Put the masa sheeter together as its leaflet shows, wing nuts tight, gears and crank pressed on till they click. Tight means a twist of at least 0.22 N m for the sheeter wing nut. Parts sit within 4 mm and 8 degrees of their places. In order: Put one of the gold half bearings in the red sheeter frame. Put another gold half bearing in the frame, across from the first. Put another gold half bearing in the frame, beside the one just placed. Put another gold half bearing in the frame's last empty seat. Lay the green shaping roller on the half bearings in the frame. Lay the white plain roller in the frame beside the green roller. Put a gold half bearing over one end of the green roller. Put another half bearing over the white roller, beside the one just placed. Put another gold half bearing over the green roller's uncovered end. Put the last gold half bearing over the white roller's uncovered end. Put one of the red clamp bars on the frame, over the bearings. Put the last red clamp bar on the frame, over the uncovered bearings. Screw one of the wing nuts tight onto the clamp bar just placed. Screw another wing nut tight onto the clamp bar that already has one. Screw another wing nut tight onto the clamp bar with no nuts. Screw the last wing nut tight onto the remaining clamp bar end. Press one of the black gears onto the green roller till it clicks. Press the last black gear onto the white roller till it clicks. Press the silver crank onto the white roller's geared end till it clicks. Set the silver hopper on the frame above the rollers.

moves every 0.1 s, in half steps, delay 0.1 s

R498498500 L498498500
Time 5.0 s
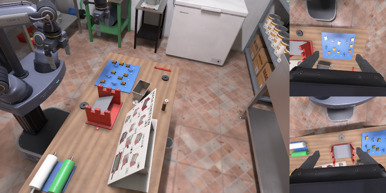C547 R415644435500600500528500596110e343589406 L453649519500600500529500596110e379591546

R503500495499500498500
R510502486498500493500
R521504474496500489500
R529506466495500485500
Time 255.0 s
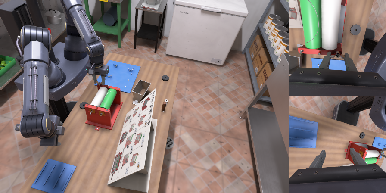C547 R425684359497591542494458590072e412598405 L453695453500600500403500525039e415588502

hold
L498498501500504500500
L498498501500504500500
hold
L498498501500504500500
hold
L498498501500504500500
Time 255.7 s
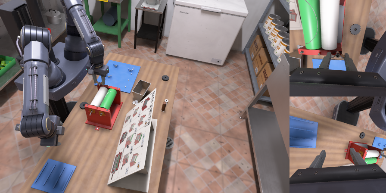C547 R425684359497591542494458590072e412598405 L453695453500600500404500528039e415588502

hold
hold
L498498501500502500514
L498498501500502500513
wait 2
L499500504
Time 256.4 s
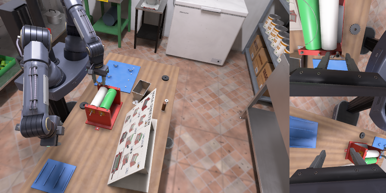C547 R425684359497591542494458590072e412598405 L453695453500600500404500529052e415588502

hold
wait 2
L499486504
L499474504
L500466510
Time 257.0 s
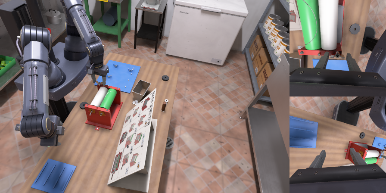C547 R425684359497591542494458590072e412598405 L453694453500600500404500529052e415587503

L502464519
L505472538
L507484555
L508496568
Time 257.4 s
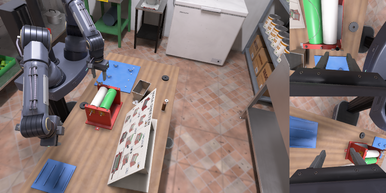C547 R425684359497591542494458590072e412598405 L454688458500600500404500529052e414583511

L507502572
L507508572
L506516569
L505528565500498500500
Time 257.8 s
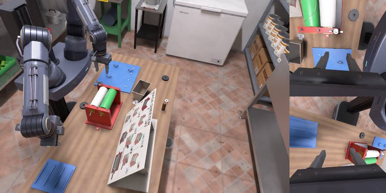C547 R425684359497591542494458590072e412598405 L455689473500600500404500529052e416580520

L505538563500496500500
L505542557500496500500
L505546557500494500500
L505546557500494500500
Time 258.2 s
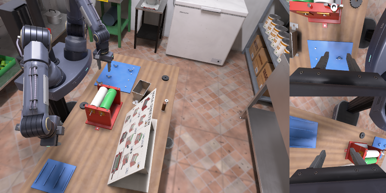C547 R425684359497591542494458590072e412598405 L457697486500600500404500526052e419580522

L505546557500496500500
L503546554500496500500
L503546554500494500500
L504548552498494500500
